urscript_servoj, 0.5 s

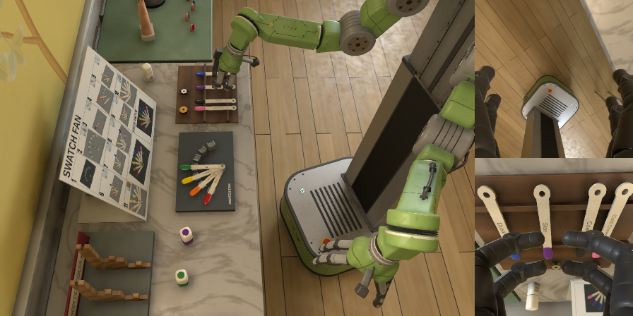R joints 22 -29 46 81 154 94 57, 451 -338 856, 33 -10 -94, 29 96 0, 16, tips 18 -16 130, 18 16 131, -18 16 131, -18 -16 131. L joints 38 -37 84 70 63 -142 149, 386 397 1014, 16 -2 -99, 61 -79 12, 126, tips 18 74 147, 18 -74 147, -18 -74 147, -18 74 147. Torso joints 794. Base. Camera 704 535 1898, -18 -48 -86, -95 32 2
servoj([0.3869, -0.5067, 0.8073, 1.4187, 2.6867, 1.6376, 0.9870]) # right
rq_move(222) # right
set_thumb([0.018, -0.016, 0.130]) # right
set_index([0.018, 0.016, 0.131]) # right
set_middle([-0.018, 0.016, 0.131]) # right
set_ring([-0.018, -0.016, 0.131]) # right
servoj([0.6571, -0.6484, 1.4610, 1.2290, 1.0931, -2.4812, 2.5974]) # left
rq_move(0) # left
set_thumb([0.018, 0.074, 0.147]) # left
set_index([0.018, -0.074, 0.147]) # left
set_middle([-0.018, -0.074, 0.147]) # left
set_ring([-0.018, 0.074, 0.147]) # left
set_torso([0.794])
set_base([0.000, 0.000, 0.0000])

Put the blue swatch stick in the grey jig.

servoj([0.6033, -0.4652, 0.8168, 1.3588, 2.7181, 1.6962, 0.7491]) # right
